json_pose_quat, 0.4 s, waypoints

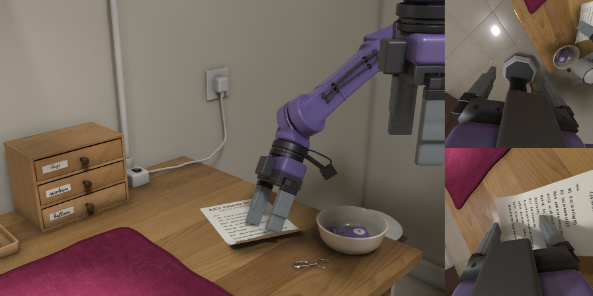R 628 -182 32, 35 43 -83, 37 -88 -30, 83. L 469 91 289, 0 0 -100, 0 -100 0, 94. Camera 669 645 478, 4 -94 -34, -100 -4 -1
{"right": {"position": [0.628, -0.182, 0.032], "rotation": [0.195, -0.946, -0.149, -0.213], "gripper": 0.083}, "left": {"position": [0.469, 0.091, 0.289], "rotation": [0.000, 1.000, 0.001, 0.001], "gripper": 0.094}}

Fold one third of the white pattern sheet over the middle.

{"right": {"position": [0.629, -0.186, 0.034], "rotation": [0.253, -0.938, -0.131, -0.197], "gripper": 0.084}, "left": {"position": [0.469, 0.090, 0.289], "rotation": [0.000, 1.000, 0.001, 0.000]}}
